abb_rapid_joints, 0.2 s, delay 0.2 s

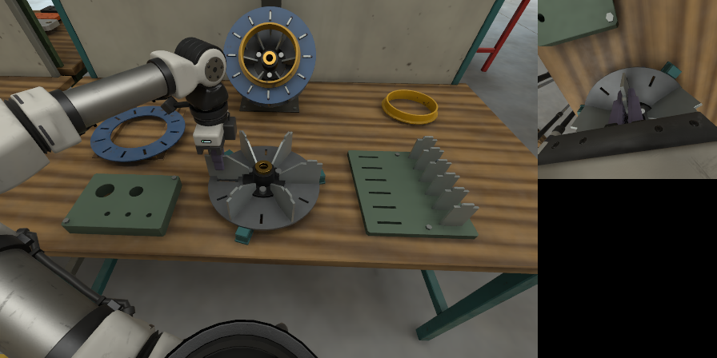R joints -55 109 85 111 70 88 -129, 691 -25 88, 0 0 -100, 96 -29 0, 5. Torso joints 549. Base. Camera 247 -21 499, 66 -18 -73, -26 -97 0
MoveAbsJ [-54.8,109.2,84.5,110.6,70.0,88.2,-129.3], vmax, fine, tool0;
g_MoveTo 4.8;
Set_torso [548.6];
Set_base [0.0,0.0,0.0];

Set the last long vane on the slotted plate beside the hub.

MoveAbsJ [-54.9,109.1,84.6,110.8,70.2,88.1,-129.4], vmax, fine, tool0;
g_MoveTo 0.0;
